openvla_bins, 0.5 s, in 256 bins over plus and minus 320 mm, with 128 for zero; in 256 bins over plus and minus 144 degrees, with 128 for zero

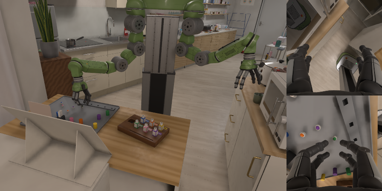R -399 50 1288, 6 94 35, 66 -30 69, 29, tips 19 -22 146, 18 22 146, -18 22 146, -18 -21 146. L 620 -67 1157, 10 95 29, -91 21 -36, 126, tips 18 74 147, 18 -74 147, -18 -74 147, -18 74 147. Base. Camera 672, 4 -90 -43

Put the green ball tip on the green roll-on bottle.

128 133 131 128 128 128 57 128 128 128 128 128 128 128 128 128 128 128 128 128 128 128 128 128 128 255 128 128 128 128 128 128 128 128 128 128 128 128 128 128 128
